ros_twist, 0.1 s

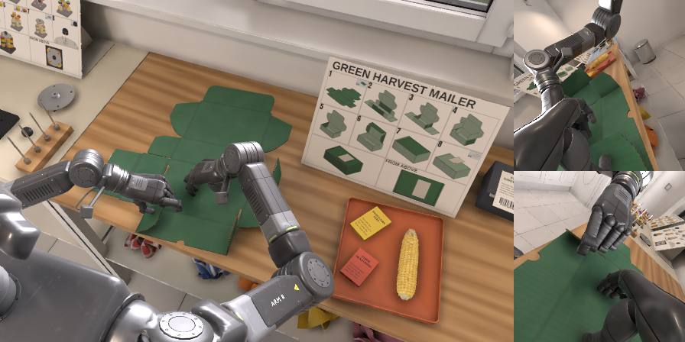R 462 -41 777, 1 1 -100, -1 100 1, 70, tips 14 3 124, 21 89 126, 4 88 125, -12 90 122, -27 92 108. L 370 32 800, 6 -27 -96, -21 94 -28, 35, tips 15 -11 108, 16 -79 108, 6 -43 74, -10 -40 66, -21 -39 59. Base. Camera -32 -372 1728, 53 20 -83, 32 -95 -3

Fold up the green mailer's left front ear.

right_twist: {linear: {x: 0.000, y: 0.000, z: 0.000}, angular: {x: 0.00, y: 0.00, z: 0.00}}
right_gripper: {position: 0.068}
right_thumb: {thumb_x: 0.000, thumb_y: 0.000, thumb_z: 0.000}
right_index: {index_x: 0.000, index_y: 0.000, index_z: 0.000}
right_middle: {middle_x: 0.000, middle_y: 0.000, middle_z: 0.000}
right_ring: {ring_x: 0.000, ring_y: 0.000, ring_z: 0.000}
right_little: {little_x: 0.000, little_y: 0.000, little_z: 0.000}
left_twist: {linear: {x: 0.001, y: -0.020, z: -0.063}, angular: {x: -0.14, y: 0.01, z: 0.00}}
left_gripper: {position: 0.034}
left_thumb: {thumb_x: 0.005, thumb_y: -0.014, thumb_z: -0.013}
left_index: {index_x: 0.000, index_y: 0.000, index_z: 0.000}
left_middle: {middle_x: 0.000, middle_y: 0.000, middle_z: 0.000}
left_ring: {ring_x: 0.000, ring_y: 0.000, ring_z: 0.000}
left_little: {little_x: 0.000, little_y: 0.000, little_z: 0.000}
cmd_vel: {linear: {x: 0.000, y: 0.000}, angular: {z: 0.00}}
